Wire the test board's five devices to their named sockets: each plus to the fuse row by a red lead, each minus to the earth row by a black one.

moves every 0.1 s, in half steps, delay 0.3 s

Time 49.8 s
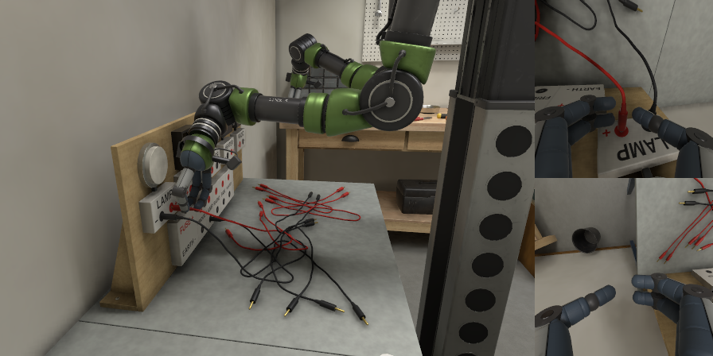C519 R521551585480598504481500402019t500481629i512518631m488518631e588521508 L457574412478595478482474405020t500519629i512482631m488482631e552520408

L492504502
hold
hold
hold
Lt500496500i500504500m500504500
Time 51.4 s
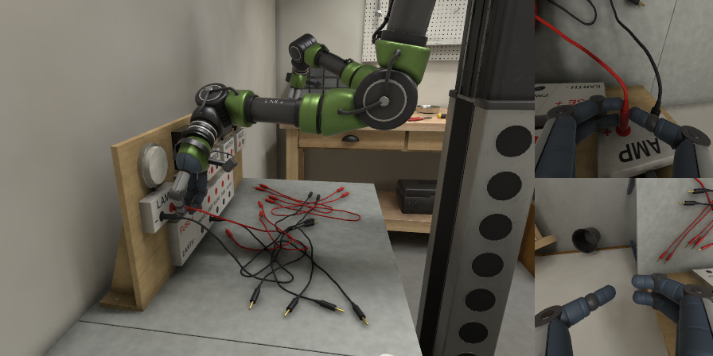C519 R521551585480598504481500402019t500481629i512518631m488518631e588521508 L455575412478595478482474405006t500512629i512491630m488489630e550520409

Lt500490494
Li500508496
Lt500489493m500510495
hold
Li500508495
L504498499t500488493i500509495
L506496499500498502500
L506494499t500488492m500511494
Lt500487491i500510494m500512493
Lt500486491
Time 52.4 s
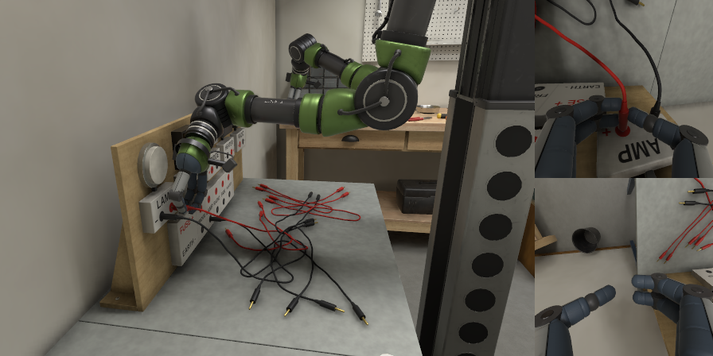C519 R521551585480598504481500402019t500481629i512518631m488518631e588521508 L455575412478595478482474405005t500511628i512491630m488489630e550520409

Lm500513493
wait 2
Li500511493m500514492
Lt500486490
L502496500
L496496501
L492494502
L488494502
L482494503
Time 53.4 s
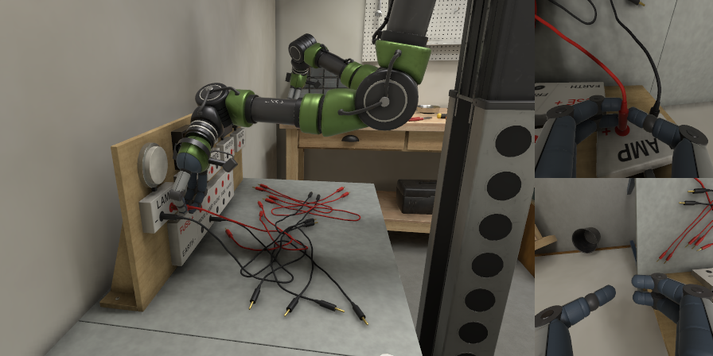C519 R521551585480598504481500402019t500481629i512518631m488518631e588521508 L455575412478595478482474405004t500511628i512491630m488489630e550520409

L478494504
L476494505
L476494505
hold
hold
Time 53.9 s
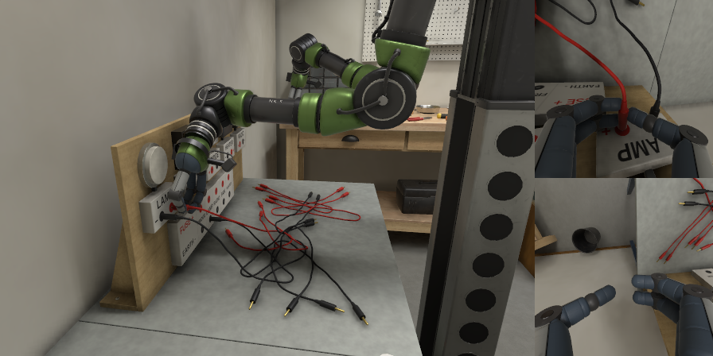C519 R522551585480598504481500402019t500481629i512518631m488518631e588521508 L454575412478595478482474405004t500511628i512491630m488489630e549520409

hold
hold
hold
hold
L485494505
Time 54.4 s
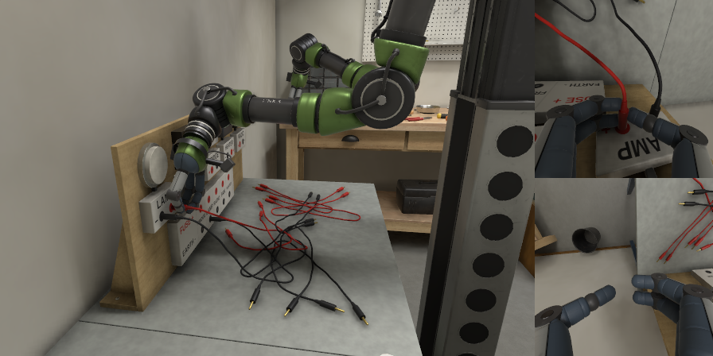C519 R522551585480598504481500402019t500481629i512518631m488518631e588521508 L453575412478595478482474405004t500511628i512491630m488489630e548520409

L483496505
L479496506
hold
L477496506
hold
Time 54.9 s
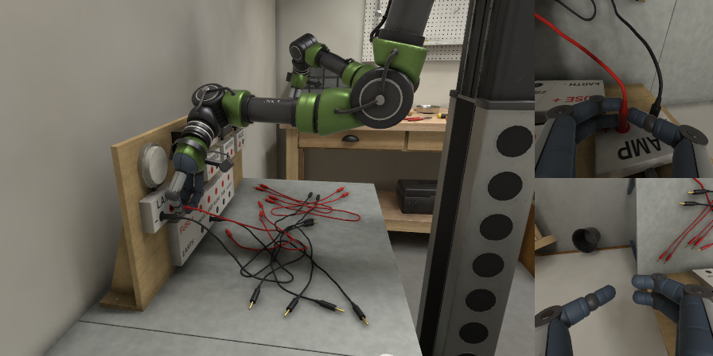C519 R522551585480598504481500402019t500481629i512518631m488518631e588521508 L453576412478595478482474405004t500511628i512491630m488489630e548520410

hold
hold
L487494505
L494494503
L496496503
hold
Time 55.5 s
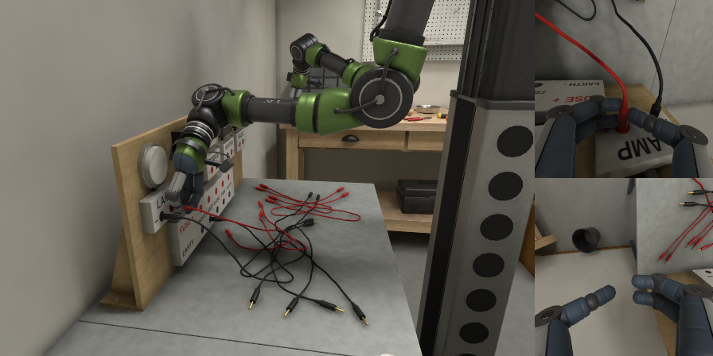C519 R522551585480598504481500402019t500481629i512518631m488518631e588521508 L453576412478595478482474405004t500511628i512491630m488489630e548520410

L494496503
hold
hold
L498496502t500492495i500506497m500507497
L502496502t500501500i500501500m500501500
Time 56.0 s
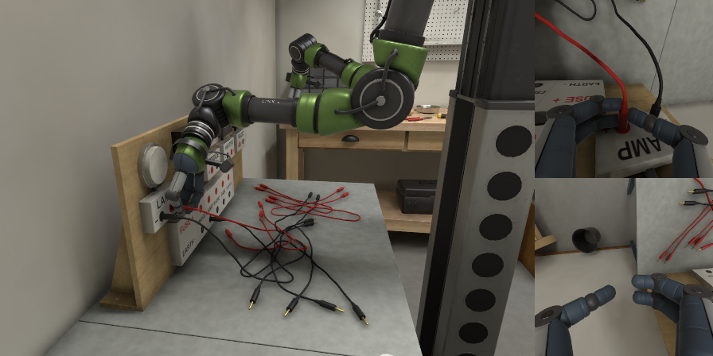C519 R521551585480598504481500402019t500481629i512518631m488518631e588521508 L453576412478595478482474405004t500511628i512491630m488489630e548520409

Lt500501500i500499500m500499500
L504494501t500502500i500497500m500498500
L511480502t500503499i500496499m500496499
L520462508502502500500t500505500i500493500m500495500
L532438518506506499500t500505500i500494500
L543426534510514500500t500503501
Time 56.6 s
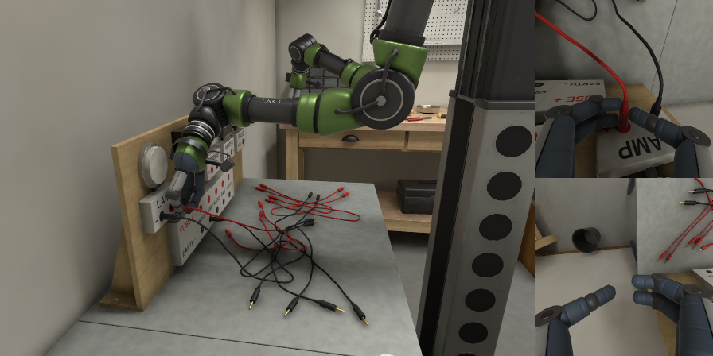C519 R521551585480598504481500402019t500481629i512518631m488518631e588521508 L453575413478595478482474405010t500515629i512489630m488487631e549520409

L555444565515522501500t500501501
L564478589519530502500
L564532598523536502500
L558578591524538499500
L550610580526538497500
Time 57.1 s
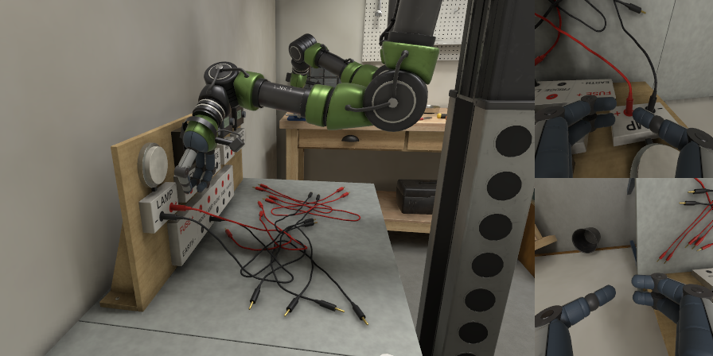C519 R521551585480598504481500402019t500481629i512518631m488518631e588521508 L461564420476596485475479405020t500519629i512482630m488483630e557521406

L547624573526538497500i500500501
L544624569526536497500
L541620563526536497500
L535604556522532496500
L531586545520526496500
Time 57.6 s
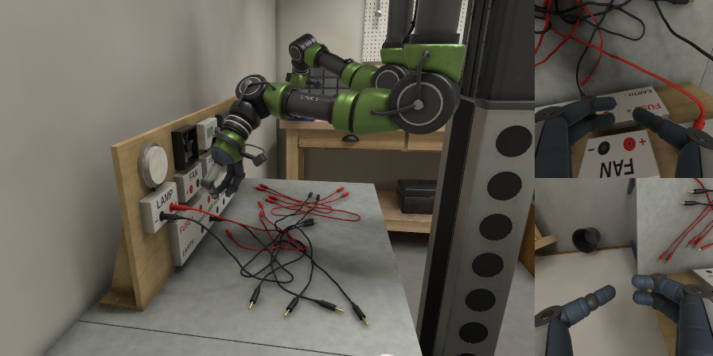C519 R521551585480598504481500402019t500481629i512518631m488518631e588521508 L471581438476597507451494413020t500519629i512482631m488482631e566521401

L522554528
L513528514
hold
hold
hold
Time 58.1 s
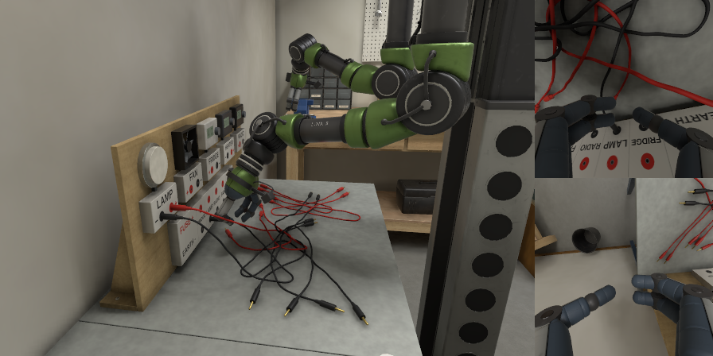C519 R521551585480598504481500402019t500481629i512518631m488518631e588521508 L477599448481595524436506424020t500519629i512482631m488482631e567521400

L500514498
L500530498500496500500
L500546498500494500500
L502554500500492500500
L502554500
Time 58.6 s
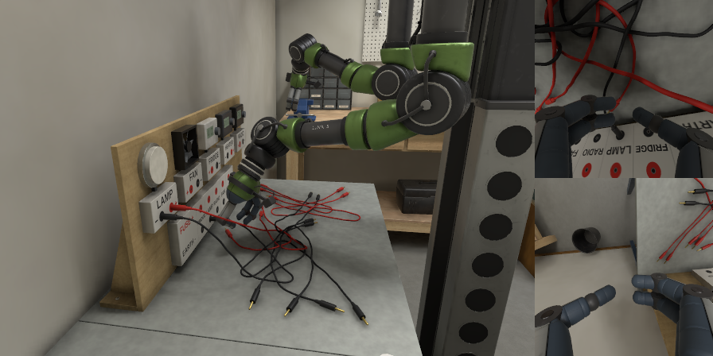C519 R521551585480598504481500402019t500481629i512518631m488518631e588521508 L478602449481595525436507424020t500519629i512482631m488482631e567521401

L502548500
L502538500
L502526500
L502516498
L502510498
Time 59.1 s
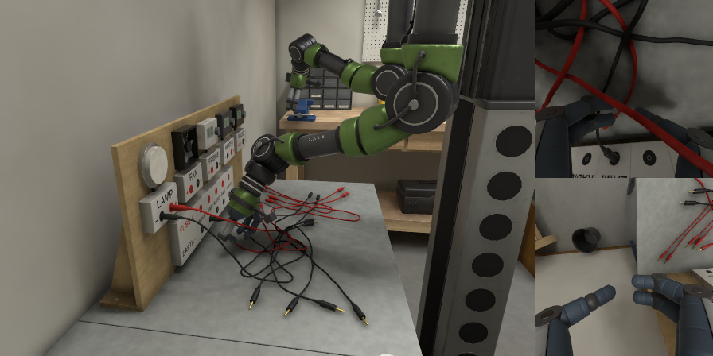C519 R521551585480598504481500402019t500481629i512518631m488518631e588521508 L477612449480595524439507421020t500519629i512482631m488482631e563521404

Li500500499
Lm500499500
Li500499500
hold
hold
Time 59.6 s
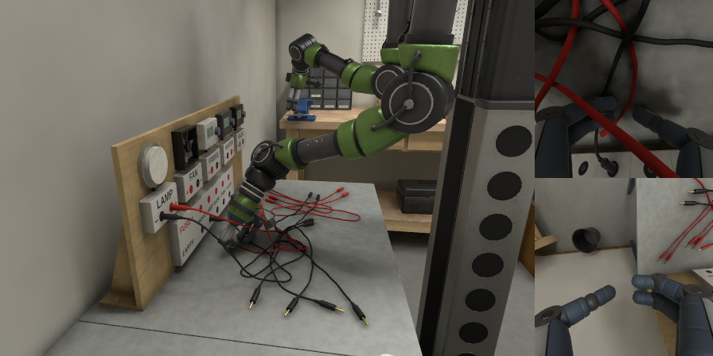C519 R521551585480598504481500402019t500481629i512518631m488518631e588521508 L477614449480595524439507421019t500519629i512482630m488482630e562521404

Lt500496500i500504500m500505500
hold
Lt500496500i500504500m500505500
Lt500496501i500504501m500505500
Lt500496501i500504501m500505500
Lt500496501i500504501m500505500
L504502497t500495500i500504500m500505500
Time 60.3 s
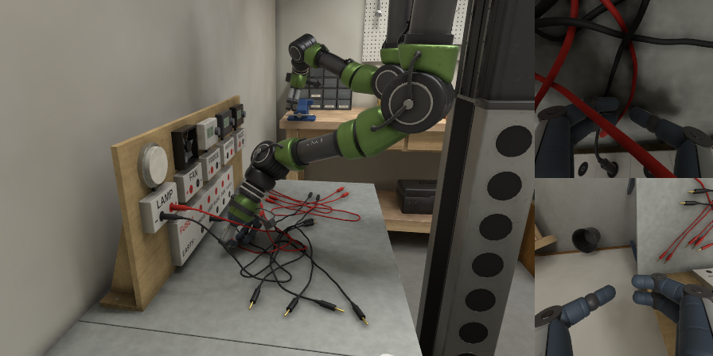C519 R521551585480598504481500402019t500481629i512518631m488518631e588521508 L477614449480595524439507421011t500515629i512486630m488487630e562521404

Lt500495500i500504500m500505500
Lt500495500i500504501m500505500
Lt500495500i500504501m500505500
Lt500495500i500504501m500505500
Lt500496500i500504501m500505500
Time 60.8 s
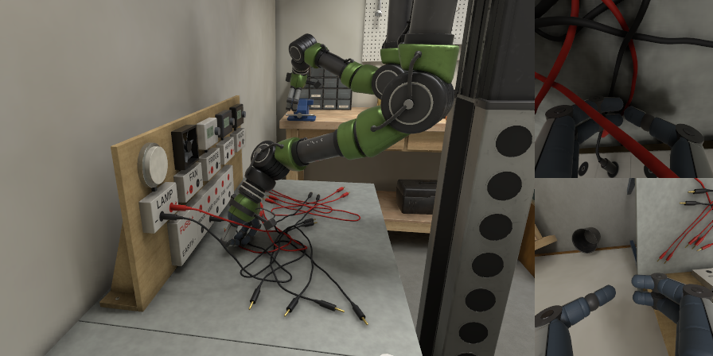C519 R521551585480598504481500402019t500481629i512518631m488518631e588521508 L477614449480595524439507421000t500507629i512492630m488494631e562521404

Li500504500m500504499
Li500505500
Li500505500
Lt500497498i500501500
Lt500495496i500502498m500505496
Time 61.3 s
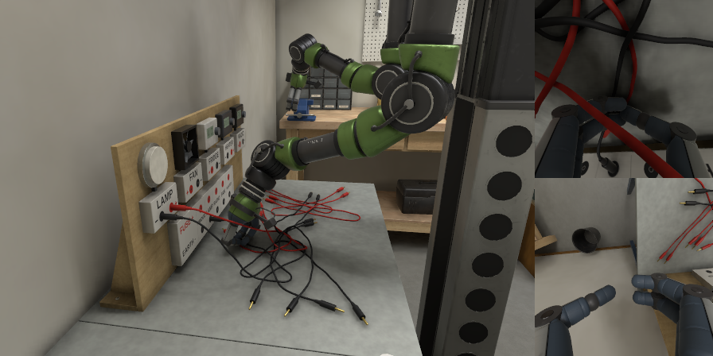C519 R521551585480598504481500402019t500481629i512518631m488518631e588521508 L477614449480595524439507421000t500504631i512495631m488497632e562521404

Lt500492495i500504498m500507496
Li500504498
hold
hold
hold
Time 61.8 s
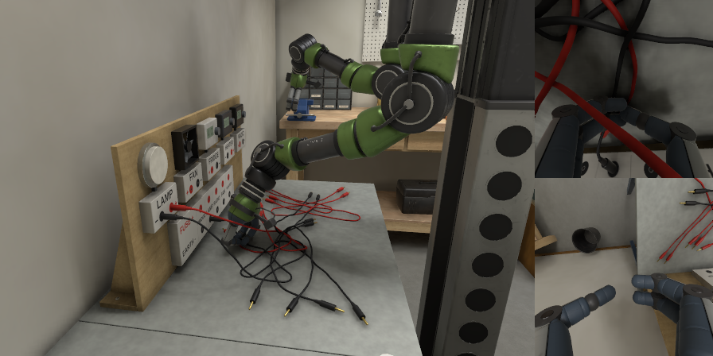C519 R521551585480598504481500402019t500481629i512518631m488518631e588521508 L477614449480595524439507421000t500503630i512495630m488497632e562521404

hold
hold
L504504497
L503506495
L502506489
L501506485
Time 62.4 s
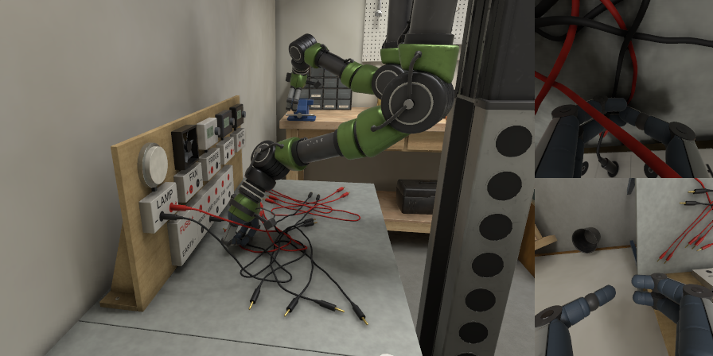C519 R521551585480598504481500402019t500481629i512518631m488518631e588521508 L477614449480595524439507421000t500503630i512495630m488498632e562521404

L502504481
L502504479
L504504477
L504504477m500506496
L504504479
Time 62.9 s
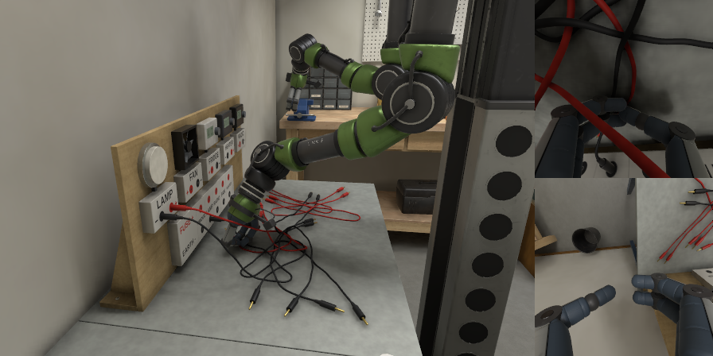C519 R521551585480598504481500402019t500481629i512518631m488518631e588521508 L477614448480595524439507421000t500503630i512494630m488497632e563521404

L502504481
L502504481
L502504479
L502504479
L502504479
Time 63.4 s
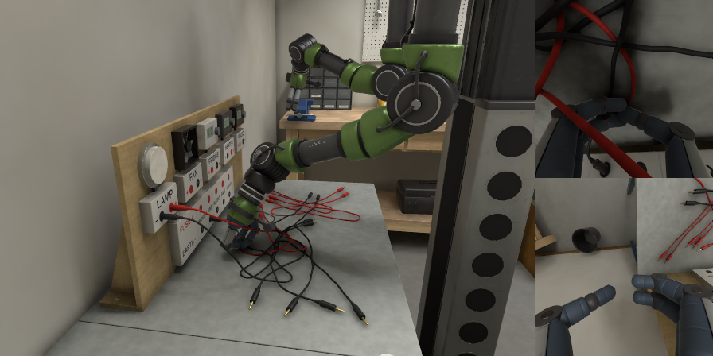C519 R521551585480598504481500402019t500481629i512518631m488518631e588521508 L477614444480595524439507421000t500503630i512494630m488498631e564521403

L502504479
L504504479
L504504479
L504504479
L502504479
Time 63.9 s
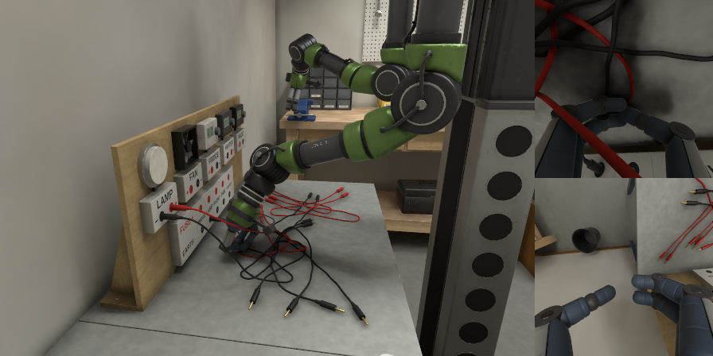C519 R521551585480598504481500402019t500481629i512518631m488518631e588521508 L477614441480595524439507421000t500503630i512494630m488498631e565521402

L502504479
L502504479
L502504481
L502504481
L504504481
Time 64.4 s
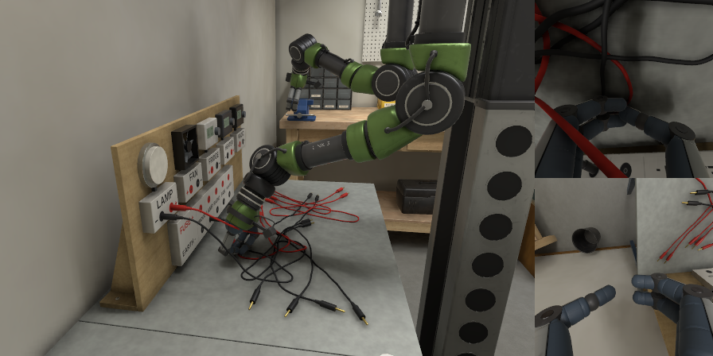C519 R521551585480598504481500402019t500481629i512518631m488518631e588521508 L477614438480595524439507421000t500503630i512494630m488498631e567521402

L504504479
L504504479
L502504481
L503504485
hold
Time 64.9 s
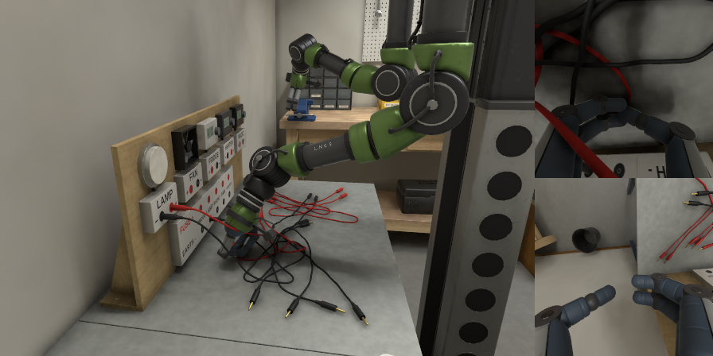C519 R521551585480598504481500402019t500481629i512518631m488518631e588521508 L477614435480595524439507421000t500503630i512494630m488498631e568521401

hold
hold
hold
L503502495t500494496
L503500495t500499497i500501499m500501497
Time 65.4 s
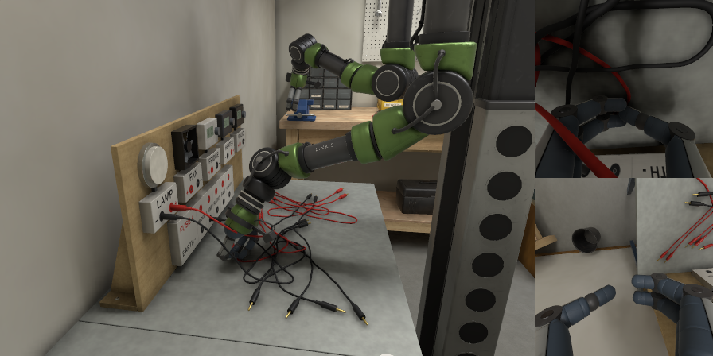C519 R521551585480598504481500402019t500481629i512518631m488518631e588521508 L477614433480595524439507421000t500503630i512494630m488498631e569521401

L503498495t500509499i500493500m500491499
L502494498500500500500t500515500i500488501m500486499
L502484498t500514500i500488501m500486500
L502474500t500509501i500492501
L502460502498504498500i500497500
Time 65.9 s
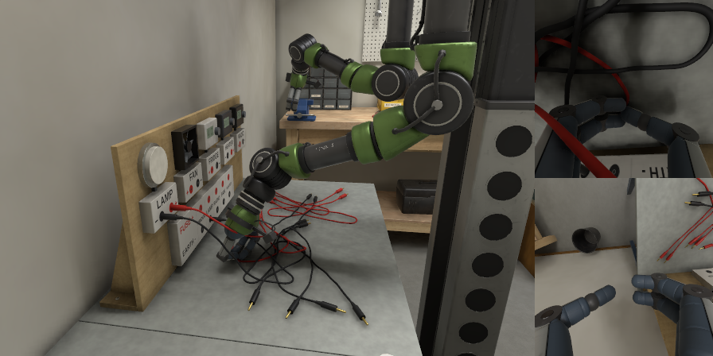C519 R521551585480598504481500402019t500481629i512518631m488518631e588521508 L477614433480595523439507421003t500510629i512489630m488491630e569521401

L501452504495512497500t500501500
L498452511491524496500
L495458515489534494500
L494466523484540493500
L493470528482542493500
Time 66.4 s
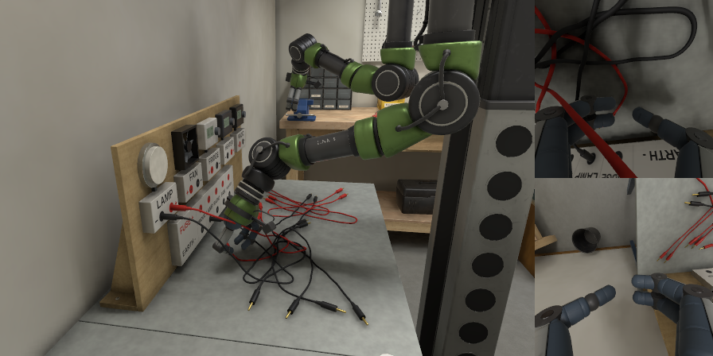C519 R521551585480598504481500402019t500481629i512518631m488518631e588521508 L477607433483596522435506424020t500519629i512482630m488482630e571521400

L494474532480544494500
L494474532481544496500
L494476532481544498500
L496478531483544497500
L495480527485538499500
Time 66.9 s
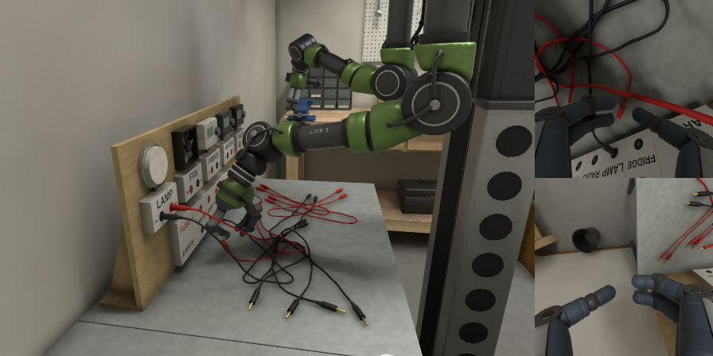C519 R521551585480598504481500402019t500481629i512518631m488518631e588521508 L476601439492599514416501446020t500519629i512482630m488482630e568521401

L496482523488532500500
L497488515492520500500
hold
L500498502498504500500
hold
